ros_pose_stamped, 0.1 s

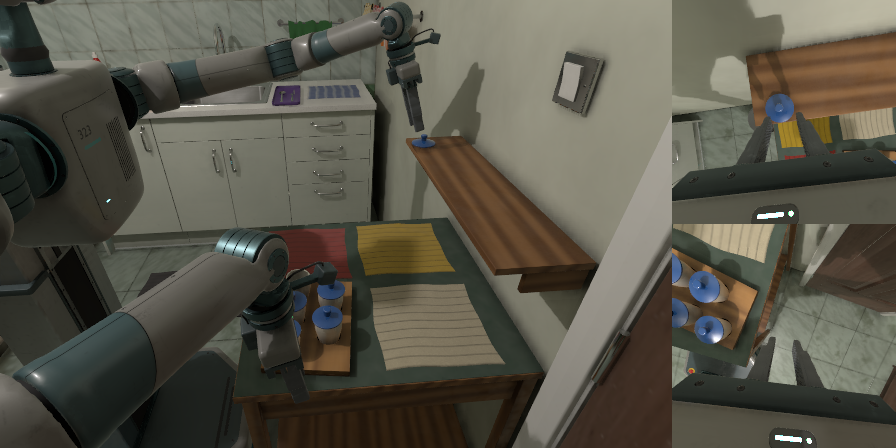R 484 -359 909, 14 2 -99, 17 -98 0, 32. L 816 257 1117, 30 -1 -95, 0 -100 1, 45. Base. Camera 525 -715 1437, 6 84 -54, 100 -8 -2
right_pose: {position: {x: 0.4838, y: -0.3585, z: 0.9089}, orientation: {x: -0.994, y: -0.087, z: -0.071, w: 0.006}}
right_gripper: {position: 0.0318}
left_pose: {position: {x: 0.8160, y: 0.2574, z: 1.1167}, orientation: {x: 0.989, y: 0.001, z: 0.151, w: 0.005}}
left_gripper: {position: 0.0454}
base: {forward: 0.0000, left: 0.0000, turn_left: 0.000}

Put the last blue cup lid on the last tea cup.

right_pose: {position: {x: 0.4835, y: -0.3585, z: 0.9089}, orientation: {x: -0.994, y: -0.087, z: -0.070, w: 0.006}}
left_pose: {position: {x: 0.8322, y: 0.2656, z: 1.1167}, orientation: {x: 0.988, y: -0.001, z: 0.154, w: 0.002}}
left_gripper: {position: 0.0448}
